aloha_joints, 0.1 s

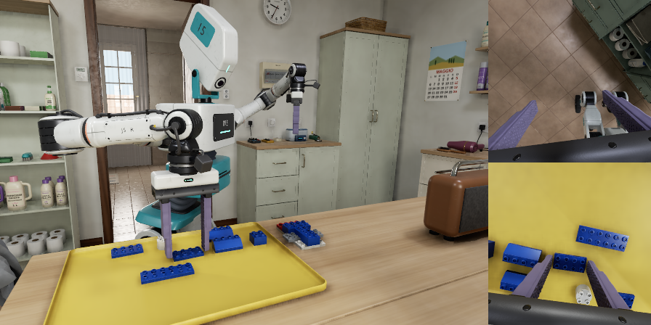R joints 85 108 -79 114 94 -95 53, 273 -527 23, 0 0 -100, -72 -70 0, 68. L joints 132 60 -97 106 -61 112 -121, 368 301 218, 0 -1 -100, 15 -99 1, 128. Torso joints 278. Base. Camera 570 -1047 315, -31 93 -18, 95 31 1
[2.299, 1.056, -1.688, 1.851, -1.061, 1.953, -2.113, 1.00, 1.490, 1.883, -1.380, 1.998, 1.637, -1.665, 0.923, 0.53, 0.278, 0.000, 0.000, 0.000]

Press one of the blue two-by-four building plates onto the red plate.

[2.299, 1.056, -1.688, 1.851, -1.061, 1.953, -2.113, 1.00, 1.490, 1.883, -1.379, 1.998, 1.638, -1.665, 0.925, 0.22, 0.278, 0.000, 0.000, 0.000]
